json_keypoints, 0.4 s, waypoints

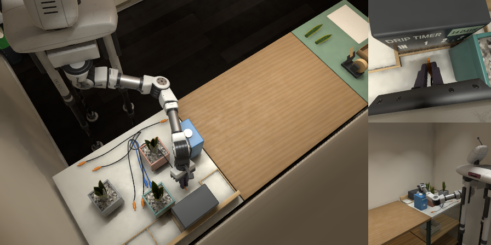R 820 312 58, 50 -7 -87, 29 -93 24, 12. Base. Camera 1112 162 1465, -39 16 -91, 31 95 4
{"arm": {"points": [760.3, 320.3, 161.6, 815.1, 327.3, 53.9, 824.6, 297.3, 61.6]}, "base": [0.0, 0.0, 0.000]}

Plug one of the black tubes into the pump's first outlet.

{"arm": {"points": [760.5, 320.4, 161.6, 817.2, 321.7, 55.4, 823.0, 303.2, 60.2]}, "base": [0.1, 0.0, 0.000]}
